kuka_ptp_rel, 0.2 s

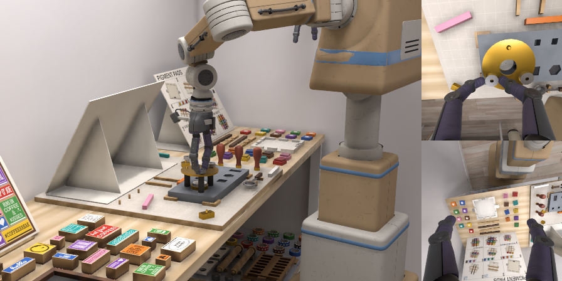R joints 132 30 -93 124 -84 40 96, 287 -194 401, 0 0 -100, 0 100 0, 126, tips 0 -74 146, 0 74 147. L joints 84 76 -109 114 -67 -12 -134, 264 447 106, -1 0 -100, 18 -98 0, 23, tips 0 20 146, 0 -19 146. Torso joints 601. Base. Camera -598 1701 540, 54 -81 -23, -83 -56 1

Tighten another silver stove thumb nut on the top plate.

L: PTP_REL {A1 1.87, A2 0.55, A3 1.36, A4 1.91, A5 -3.04, A6 0.84, A7 2.31}
L: GRIP(36.7)
L: SET_thumb({thumb_x 0.0, thumb_y 6.3, thumb_z -0.3})
L: SET_index({index_x 0.0, index_y -5.0, index_z 0.0})
